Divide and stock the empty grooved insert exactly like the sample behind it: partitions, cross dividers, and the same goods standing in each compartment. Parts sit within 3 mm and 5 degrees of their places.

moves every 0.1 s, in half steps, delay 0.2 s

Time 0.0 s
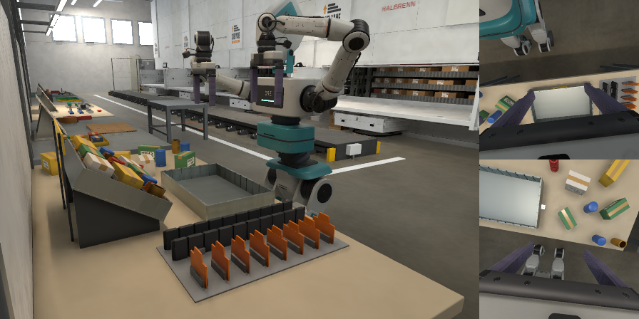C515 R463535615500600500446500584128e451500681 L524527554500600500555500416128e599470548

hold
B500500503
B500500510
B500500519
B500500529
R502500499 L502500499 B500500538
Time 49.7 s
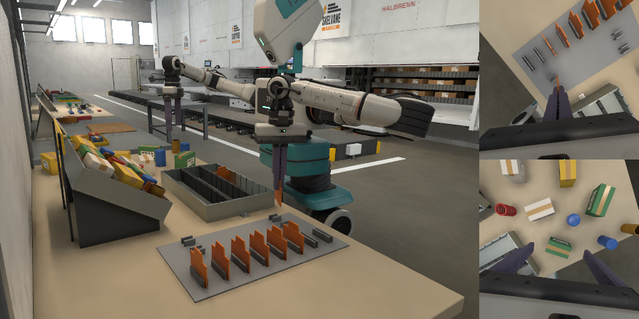C515 R430559610500600501510499600128e470511670 L527577467501600499400501494002e594525433

L465500565500536500500e419484495
L465500565502536499500e417484500
L466498566503538501500e417484507
L467498568501538502500e415490511
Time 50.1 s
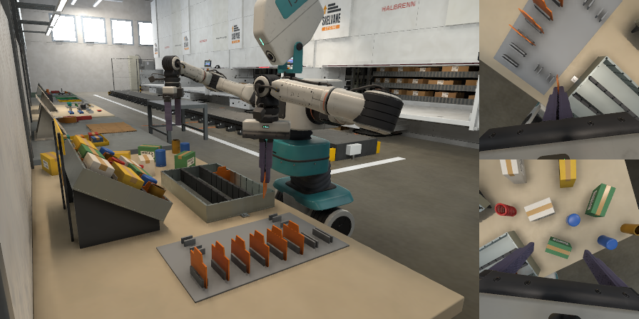C515 R430560610500600501510499600128e470511670 L519577481500600499403500523002e576521431

L470500569501536502500e415490518
L469498567502536499500
L472498568502536499500
L473500569501536502500
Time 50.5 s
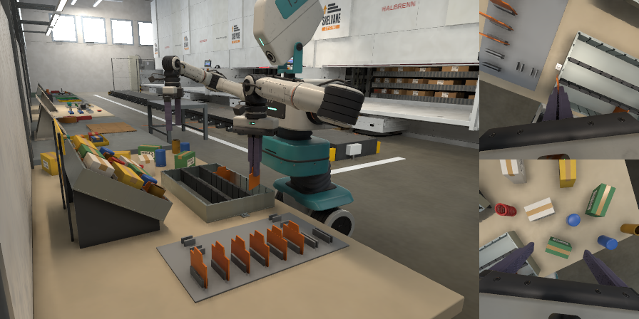C515 R430560610500600501510499600128e470512670 L512577496500600499413500549002e556518434

L473500569501538502500
L474498571501538502500
L473498574501536502500
L475500577500534500500e428492555
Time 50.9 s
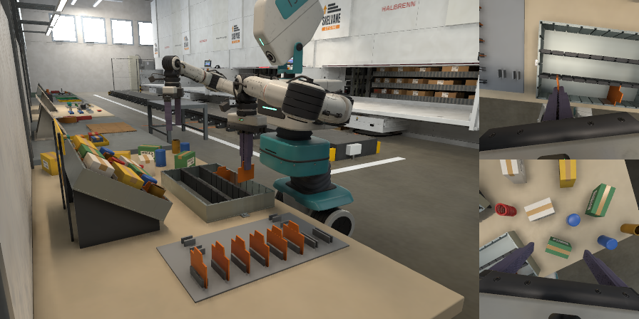C515 R430559610500600501510499600128e470512670 L506576512500600499431501572002e537516442

L479510572502524499500e438494556
L483518560501512502500
L491520534
L496518509
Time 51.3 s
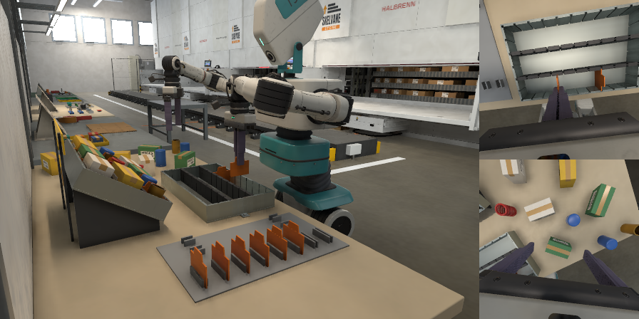C515 R430559610500600500510499600128e470511670 L501578528500600499448501585002e521515454

L500512500
L500506500
hold
hold
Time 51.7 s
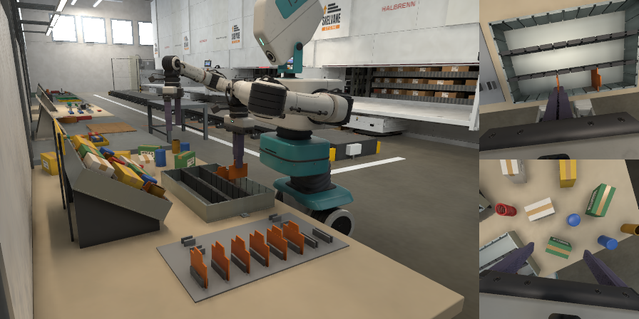C515 R430559610500600500510499600128e470511670 L500581530499600500448500586002e518516457

hold
L500502500502500499500
L498506501
L498514501
L500520500
